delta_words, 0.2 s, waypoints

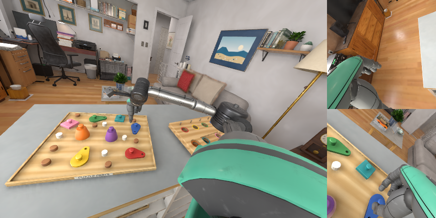R -98 332 458, 0 100 0, -33 0 94, 14, tips 16 26 124, 15 68 126, 6 43 74, -10 40 66, -22 39 59. L -391 29 -84, 0 100 0, 81 0 -58, 96, tips 15 12 123, 21 -106 124, 4 -106 125, -13 -107 122, -28 -104 102. Base. Head -55 20. Camera 414, 10 47 87, 98 -21 0

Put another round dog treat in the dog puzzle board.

R left 145 down 16 near 20 ccw 25 open 1t500500500i500499500m500500499r500500500l500500500 L right 0 tipaway 0 B500500500
